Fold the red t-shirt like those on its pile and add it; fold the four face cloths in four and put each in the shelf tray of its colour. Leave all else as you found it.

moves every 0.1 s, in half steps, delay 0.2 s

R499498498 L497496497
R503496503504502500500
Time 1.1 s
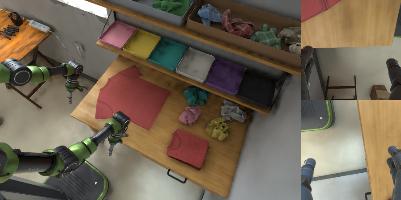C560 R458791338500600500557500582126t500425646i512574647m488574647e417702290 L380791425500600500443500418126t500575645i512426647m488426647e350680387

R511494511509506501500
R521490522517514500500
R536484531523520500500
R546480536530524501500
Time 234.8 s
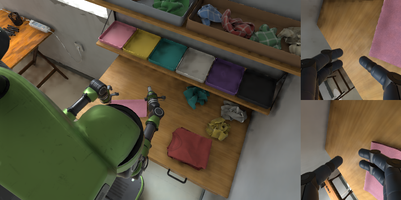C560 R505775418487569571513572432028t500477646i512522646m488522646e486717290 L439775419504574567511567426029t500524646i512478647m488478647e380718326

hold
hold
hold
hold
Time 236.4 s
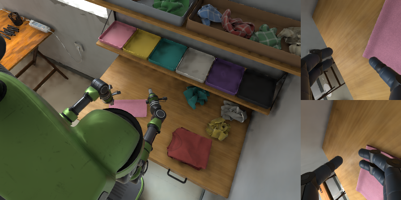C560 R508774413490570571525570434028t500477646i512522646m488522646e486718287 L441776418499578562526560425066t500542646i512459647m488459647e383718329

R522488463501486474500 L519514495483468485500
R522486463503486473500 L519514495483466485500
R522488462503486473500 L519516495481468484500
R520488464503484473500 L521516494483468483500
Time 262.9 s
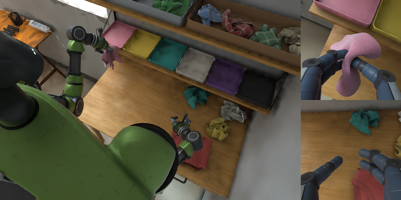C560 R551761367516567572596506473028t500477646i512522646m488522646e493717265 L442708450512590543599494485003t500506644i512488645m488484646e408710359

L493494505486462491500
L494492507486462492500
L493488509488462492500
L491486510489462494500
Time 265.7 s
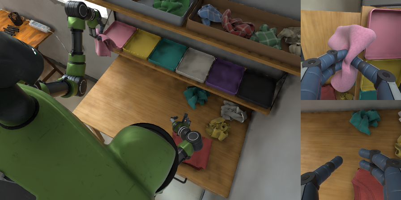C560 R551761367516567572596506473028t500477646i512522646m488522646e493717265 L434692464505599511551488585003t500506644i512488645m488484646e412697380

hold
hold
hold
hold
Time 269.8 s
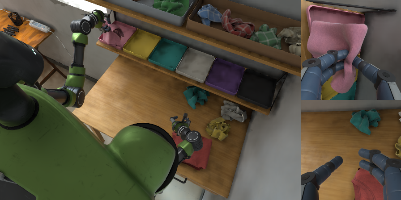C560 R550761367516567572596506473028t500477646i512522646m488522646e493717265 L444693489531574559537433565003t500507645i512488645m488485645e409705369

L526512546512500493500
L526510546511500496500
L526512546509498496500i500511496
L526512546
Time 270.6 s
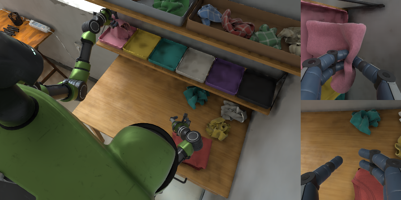C560 R550761367516567572596506473028t500477646i512522646m488522646e493717265 L453697506535565567532424556003t500507645i512488645m488485645e413700377

hold
hold
hold
hold
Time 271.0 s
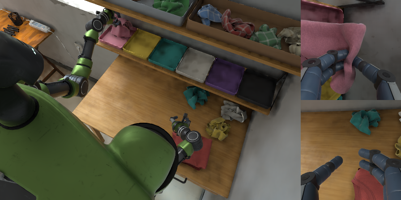C560 R550761367516567572596506473028t500477646i512522646m488522646e493717265 L456699510535564568532423555003t500507645i512488645m488485645e414697380

hold
L499498498502500499500
hold
hold
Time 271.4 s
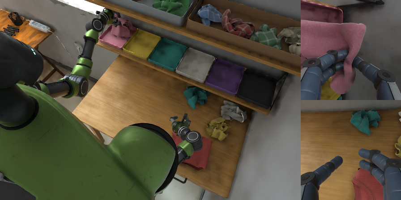C560 R550761367516567572596506473028t500477646i512522646m488522646e493717265 L456699510535564568532423555003t500507645i512488645m488485645e414697380

hold
hold
hold
hold
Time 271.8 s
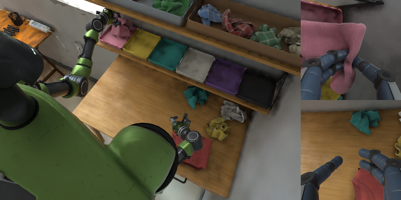C560 R550761367516567572596506473028t500477646i512522646m488522646e493717265 L456699511536564569532423555003t500507645i512488645m488485645e414697380

hold
L499492498503500497500
L500486500505500496500
L501480502509500495500
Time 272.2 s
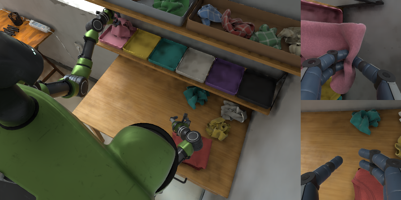C560 R550761367516567572596506473028t500477646i512522646m488522646e493717265 L456699511536564569532423555003t500507645i512488645m488485645e414697380

L503474503511500496500
L504470505513502495500
L504470505514502492500
L501474504512500493500
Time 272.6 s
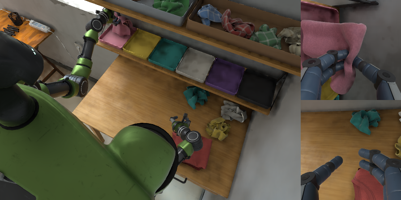C560 R550761367516567572596506473028t500477646i512522646m488522646e493717265 L456696511537560571530420552003t500507645i512488645m488485645e414697380

L501480502509500495500
L500486500
L499490498504500499500
hold
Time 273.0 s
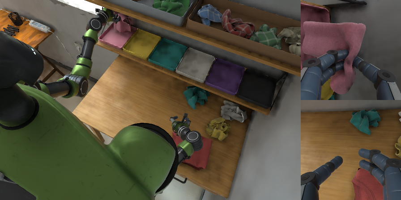C560 R550761367516567572596506473028t500477646i512522646m488522646e493717265 L457692513539554575528416546003t500507645i512488644m488485645e413697380

hold
hold
hold
hold
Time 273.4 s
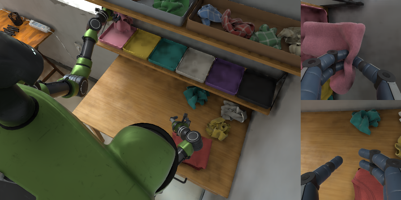C560 R550761367516567572596506473028t500477646i512522646m488522646e493717265 L456691513540553575527415545003t500507645i512488644m488485645e413697380

L502498495
hold
L502496495
hold
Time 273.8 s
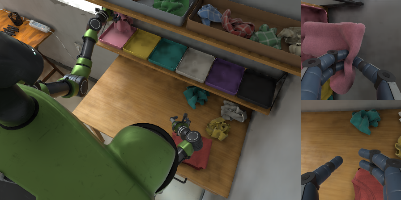C560 R550761367516567572596506473028t500477646i512522646m488522646e493717265 L457691513540553575527415545003t500507645i512488644m488485645e413697380

hold
hold
hold
hold
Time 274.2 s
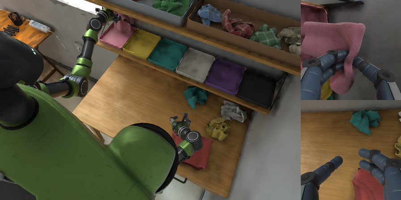C560 R550761367516567572596506473028t500477646i512522646m488522646e493717265 L457691513540553575527415545003t500507645i512488644m488485645e414697380

hold
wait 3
L503498501
L505500507
L508502516502500499500
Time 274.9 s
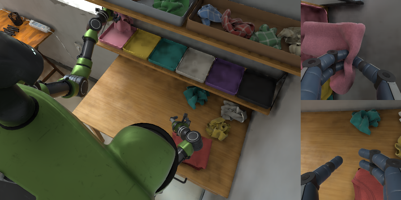C560 R550761367516567572596506473028t500477646i512522646m488522646e493717265 L457691513540553575527415545003t500507645i512488644m488485645e414697380

L512502521504500499500
L513504523
L513504523503498497500
L509502518
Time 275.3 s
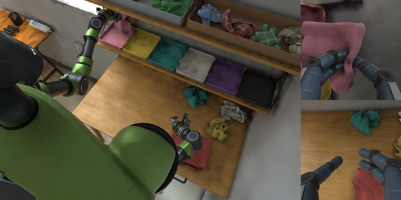C560 R550761367516567572596506473028t500477646i512522646m488522646e493717265 L458692515540552576527415544003t500507645i512488644m488485645e414695382

L507500512
L503498507502500499500
L503496501
L501498497502500499500
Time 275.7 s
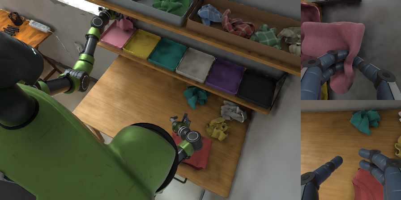C560 R550761367516567572596506473028t500477646i512522646m488522646e493717265 L460693519540551576526414544003t500507645i512489644m488485645e415693385

hold
L496502491500500500500
L494506485498500501500
L489512478496500501500
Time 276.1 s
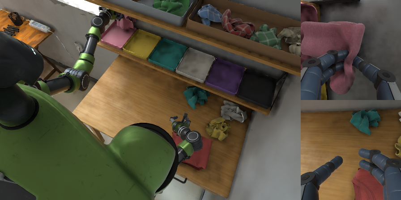C560 R550761367516567572596506473028t500477646i512522646m488522646e493717265 L461693520540550577526414543003t500507645i512489644m488485645e416692385

L488516475494500502500
L485522472495500504500
L485524472493500505500
L485524472491500505500
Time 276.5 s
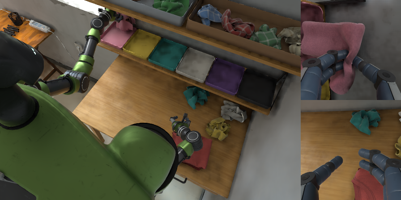C560 R550761367516567572596506473028t500477646i512522646m488522646e493717265 L459695517540552576527415545003t500507645i512489644m488485645e415694383

L487524473491500504500
L487526473489500504500
L489526472489500504500
L489526472490500506500
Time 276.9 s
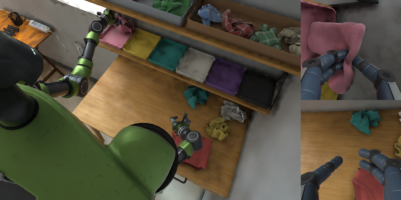C560 R550761367516567572596506473028t500477646i512522646m488522646e493717265 L457700513538557573529418549003t500507645i512488645m488485645e414697380

L487524473490500506500
L487524473490500506500
L487524471488500507500
L487526471488500507500
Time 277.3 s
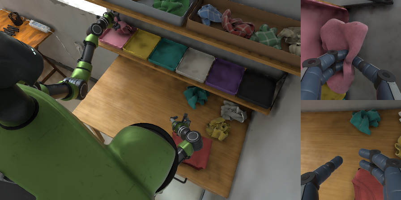C560 R550761367516567572596506473028t500477646i512522646m488522646e493717265 L455705509536562569532422554003t500507645i512488645m488485645e413700377

L487524471488500507500
L487526471487500505500
L487522473487500505500
L487518477489500504500
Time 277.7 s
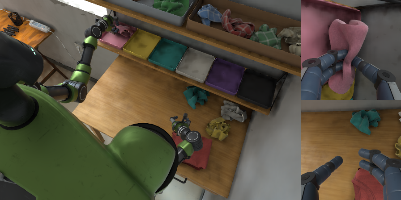C560 R550761367516567572596506473028t500477646i512522646m488522646e493717265 L452709504534568565535427559003t500507645i512488645m488485645e412702374

L490514480491500505500
L493508488
hold
hold
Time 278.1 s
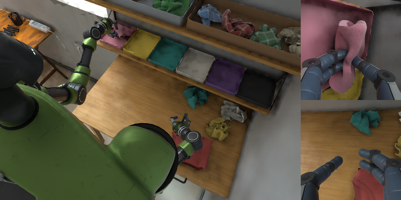C560 R550761367516567572596506473028t500477646i512522646m488522646e493717265 L450713500532574560537432564003t500507644i512488645m488485645e411703372

hold
hold
R493482503504498499500
R484464508507496497500
R470438518514492497500
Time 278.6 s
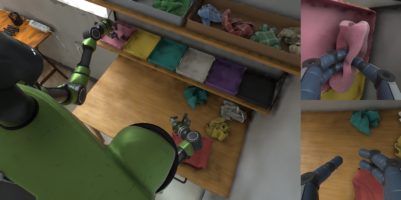C560 R550761367516567572596506473028t500477646i512522646m488522646e493717265 L450714500531574559537433564003t500507644i512488645m488485645e411703372

R461418526518488495500
R452408531521486494500
R449406535521486494500
R448408537524486495500
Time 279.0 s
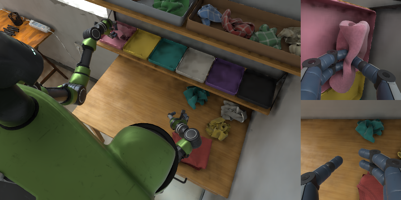C560 R545750370514561578597506478028t500477646i512522646m488522646e492717263 L450714500531574559537433564003t500507644i512488645m488485645e411703372

R447408540524486495500
R444412543524484495500
R443416546523484493500
R441420548522484496500
